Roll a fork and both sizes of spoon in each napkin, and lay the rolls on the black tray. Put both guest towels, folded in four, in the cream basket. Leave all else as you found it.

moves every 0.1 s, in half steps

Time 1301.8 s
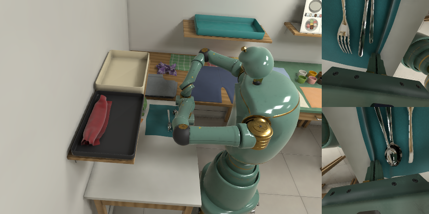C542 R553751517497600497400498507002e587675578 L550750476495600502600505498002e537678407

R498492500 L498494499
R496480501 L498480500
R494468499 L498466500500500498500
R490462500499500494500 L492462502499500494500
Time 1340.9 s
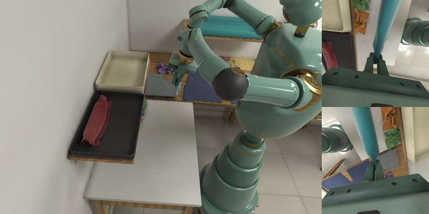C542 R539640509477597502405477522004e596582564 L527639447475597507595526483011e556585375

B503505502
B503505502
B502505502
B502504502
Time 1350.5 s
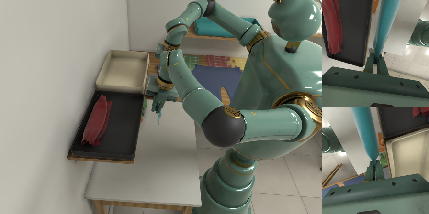C542 R512640467477597499403477511004e563582527 L506639404475597504596526494011e543585335

B503505503
B503505502
B502505502
B502504502
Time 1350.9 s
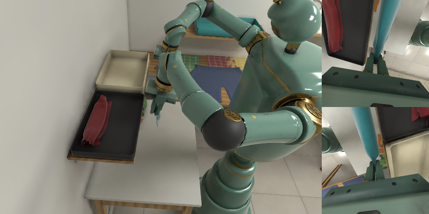C542 R510640464477597499403477511004e561582524 L505639400475597504596526494011e542585332

B502504502
B502505502
B502505502
B502504502
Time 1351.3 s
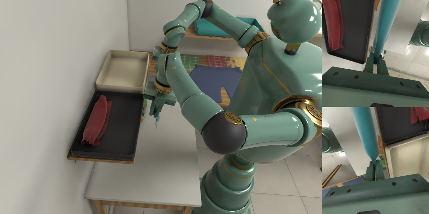C542 R509640461476597499403477510004e559582522 L504639398474597504597526495011e542585330

B502503502
B502503502
B502504501
B502503501
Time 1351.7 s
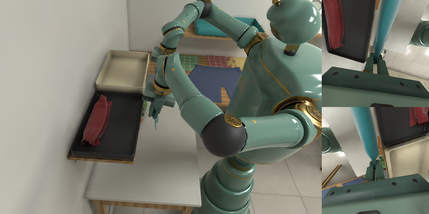C542 R508640459476597499403477510004e557582520 L503639396474597503597526495011e541585328

B502503501
hold
B501502501
B501502501
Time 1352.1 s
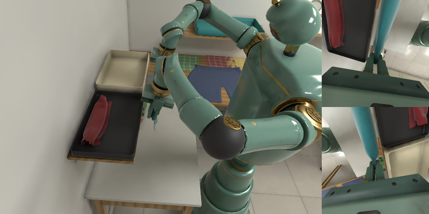C542 R507640458477597499403477509004e556582519 L503639395474597503597526496011e541585327

hold
B500501501
hold
hold
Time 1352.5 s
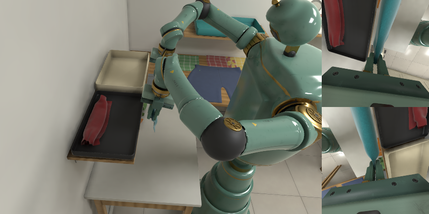C542 R507640457477597499403477509004e556582519 L502639394474597503597526496011e541585326

hold
B501501500
hold
B501502501
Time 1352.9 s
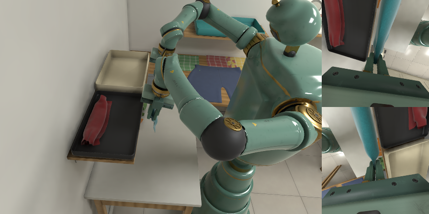C542 R507640457476597499403477509004e556582518 L502639394474597503597526496011e540585326

hold
B501503501
B502503501
B502504502
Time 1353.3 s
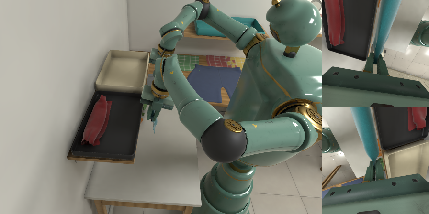C542 R506640456476597498403477509004e555582517 L502639393474597503597526496011e540585325

B502504502
B502504502
B502504502
B502505502
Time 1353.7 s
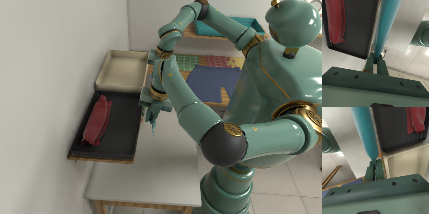C542 R505640453477597498403477508004e553582515 L501639390474597503597526497011e540585323

B503505502
B503505502
B502505502
B502505502
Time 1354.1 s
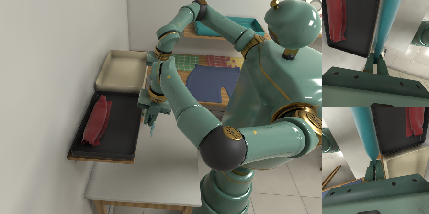C542 R503640450477597498403477508004e551582513 L500639387474597503597526497011e539585320

B502504502
B502504502
B502504502
B502504502
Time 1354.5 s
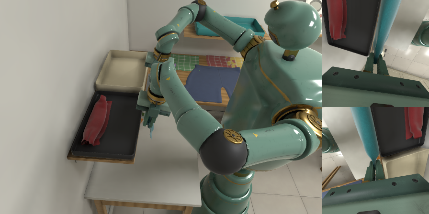C542 R502640448477597498403477507004e550582510 L499639385474597503597526498011e539585318

B502503502
B502503502
B502503501
hold
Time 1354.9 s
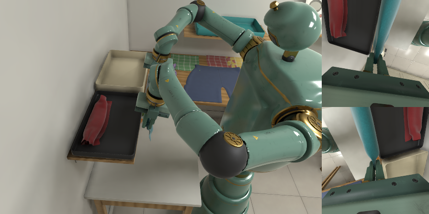C542 R501640446477597498403477507004e548582509 L498639383474597503597526498011e538585316

B500501501
hold
hold
hold
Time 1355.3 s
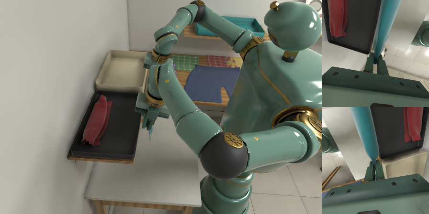C542 R501640445477597498403477507004e548582508 L498639382474597503597526499011e538585316

hold
hold
hold
hold
hold
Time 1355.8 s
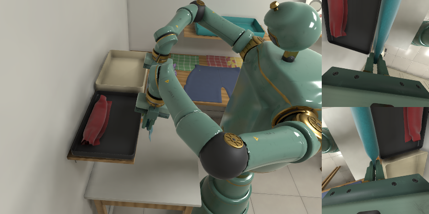C542 R501640445477597498403477507004e548582508 L498639382474597503597526499011e538585316

hold
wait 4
R488500501 L488500501
R472502502 L472502500
R448504501 L450502501
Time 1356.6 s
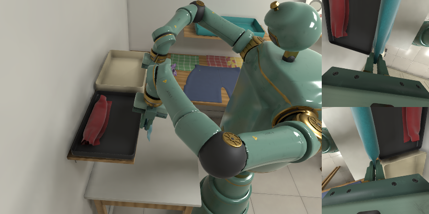C542 R498640446477597498403477507004e547583507 L496639382474597503597526499011e538586317

R428502502 L434502500
R420500500 L424502498
R420502498 L422504496
R424504498 L424504498
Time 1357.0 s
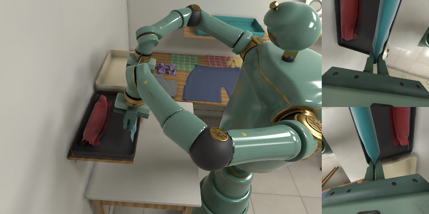C542 R484641446478597498403478507004e542585499 L482640382475597503597525499011e534590324

R426506500500500504500 L426506500500500504500
R434512502500502506500 L432512502500500506500
R442518503 L438520501500500506500
R450522505500500506500 L448526503500500506500
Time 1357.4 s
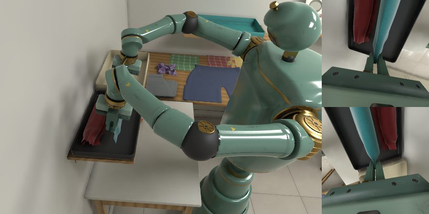C542 R468644446476597498403476507004e538589489 L465643382474596503596527498011e530595333

R456524506500500508500 L456526502500500508500
R472528504500500508500 L472528502500500508500
R486530501500500506500 L486530503500500508500
R496530500500500506500 L496530502500500508500
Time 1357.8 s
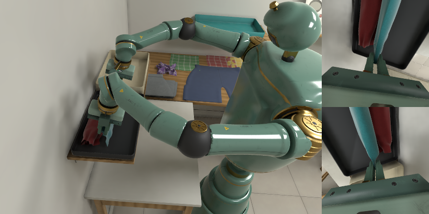C542 R461649446472596498404472507004e536594485 L459649383470595503595530499011e529600337

R504528500500500508500 L502528502500500506500
R514522499500500508500 L510524499500500508500
R520518499498500508500 L518520499501500510500
R524516499499500510500 L524516499501500510500
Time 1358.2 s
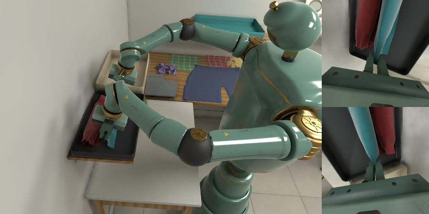C542 R462655446467594499406467507004e537596490 L460655383465594503594535499011e529602333

R524516499501500512500 L524516497501500510500
R524516499501500510500 L522516497501500510500e508498469
R522516499501500510500 L520514499501500510500
R518512499500500508500 L518508499500500508500
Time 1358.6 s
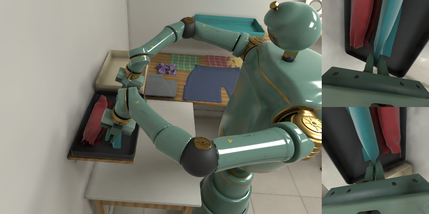C542 R467659446460592498409460507004e539597497 L464658382458591503591542499011e531602326

R514506501500500504500 L514504499500500504500
L508502500500500502500
hold
hold
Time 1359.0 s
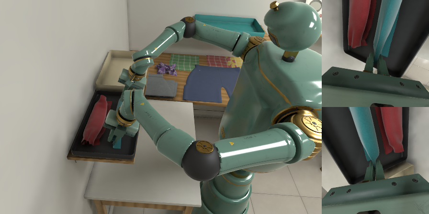C542 R469660446457590499410458507004e539597498 L467659382454589504589546499011e532603324

R502500500500500502500
hold
hold
hold
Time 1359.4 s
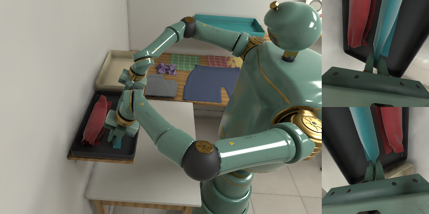C542 R470660446457590499410457507004e539597498 L467659382455589504589545499011e532603324

R500496500 L500498500
R494488500500500496500 L496490500500500496500
R486480501500500492500 L488480503500500494500
R476472501499500490500 L480470503499500490500
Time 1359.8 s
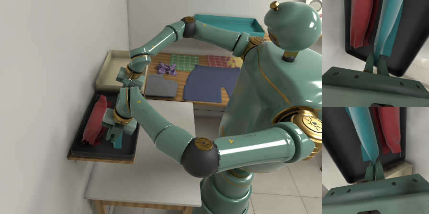C542 R467658446460592498408461507004e539596497 L465657383458591504591542499011e531602326

R472468502499500488500 L474466505499500488500
R468468500499500488500 L468466504499500488500
R466474500501500490500 L468474502499500490500
R464478500502500492500 L468478502500500492500
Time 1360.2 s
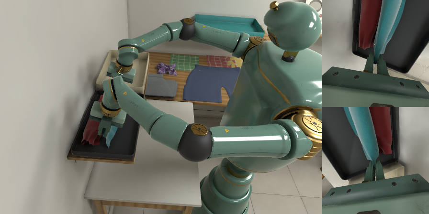C542 R461652446468595498405468507004e536595487 L459651383465594503594535499011e529600335

R468482502500500494500 L470484502500500492500
R482494501 L482498503
R498506502500500500500 L498510502
R512510499 L512510499
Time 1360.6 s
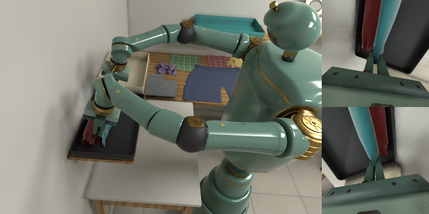C542 R457652447471596498405471507004e535596481 L455651384469595503595531498011e528601342

R520508499500500502500 L518506497498500504500
R522506499500500504500 L520504499498500506500
R524506499500500506500 L522504499500500506500
R524506499500500506500 L522506497500500504500
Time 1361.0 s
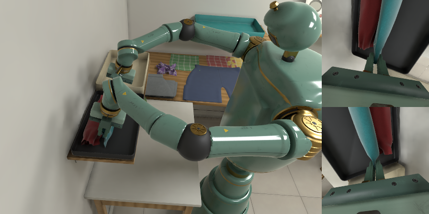C542 R461653446468595499405468507004e536595487 L458652383466594503594535498011e529601336

R522506499500500506500 L522506497500500504500
R520506499500500504500 L522506499500500506500
R520504499498500504500 L522506499500500506500
R520506499500500506500 L522508499502500506500
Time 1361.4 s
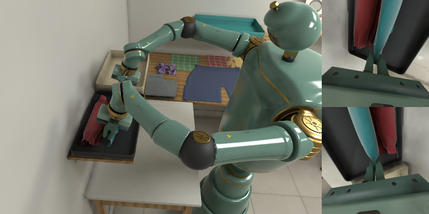C542 R465655446464593498407464507004e538595492 L463654383461592503592539498011e530601330

R520508501500500508500 L520508497500500506500
R520508499500500508500 L520508497500500508500e505496480
R518508501500500508500 L518508499500500508500e507494480
R516508501500500506500 L516506499500500506500
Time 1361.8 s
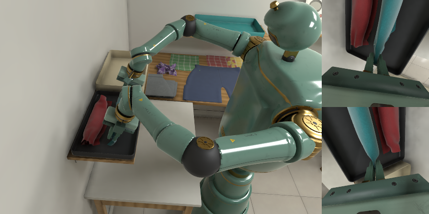C542 R469657446458591499409459507004e539595497 L467656383456590503590544499011e531600325

R514508499500500504500 L514506501500500504500
hold
R504500500500500502500
hold
